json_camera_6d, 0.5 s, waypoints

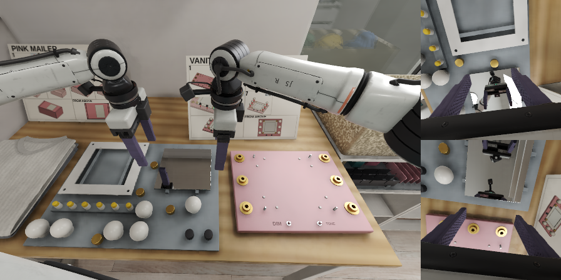R 26 30 524, -4 69 73, 3 -72 69, 102. L -186 27 528, 4 69 72, 3 -72 69, 85. Base. Camera 514, 0 -69 -73
{"right": {"position": [0.026, 0.030, 0.524], "rotation": [-0.999, -0.049, -0.007, 0.030, -0.725, 0.689], "gripper": 0.102}, "left": {"position": [-0.186, 0.027, 0.528], "rotation": [-0.999, 0.004, 0.046, 0.029, -0.723, 0.690], "gripper": 0.085}, "base": [0.000, 0.000, 0.000]}

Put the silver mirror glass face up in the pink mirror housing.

{"right": {"position": [0.020, 0.074, 0.575], "rotation": [-0.999, -0.045, -0.009, 0.026, -0.725, 0.689], "gripper": 0.060}, "left": {"position": [-0.185, 0.072, 0.579], "rotation": [-0.999, 0.005, 0.046, 0.029, -0.724, 0.689], "gripper": 0.060}, "base": [0.000, 0.000, 0.000]}
